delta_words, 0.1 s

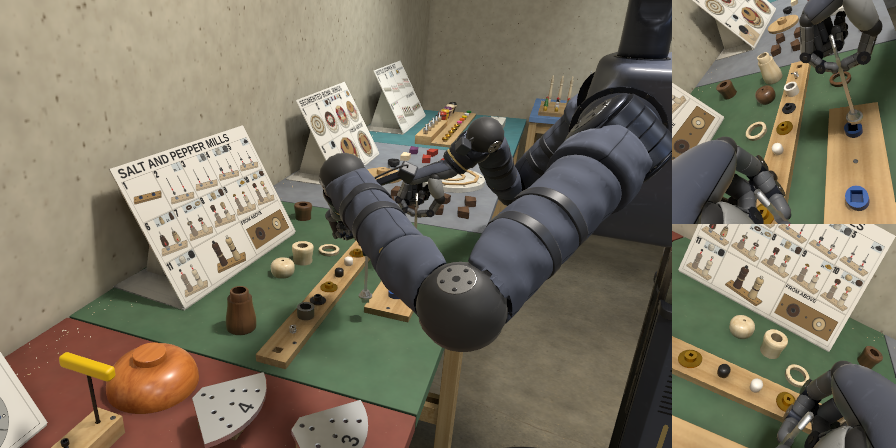R 173 441 1066, -15 97 -19, -90 -5 44, 0, tips 17 36 106, 19 53 108, 7 44 65, -10 43 57, -22 42 52. L 63 439 900, 24 97 7, 12 4 -99, 0, tips 17 -36 106, 19 -53 108, 6 -44 65, -10 -42 58, -22 -41 52. Base. Camera 579, 1 39 92, 100 -2 0

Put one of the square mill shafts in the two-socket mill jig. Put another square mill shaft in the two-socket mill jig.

R right 0 tipaway 0 open 1t501504499i500497498m500500500r500499500l500500500 L right 24 away 21 cw 9t500496499i501504498m500500500r500500500l500500500 B500500500
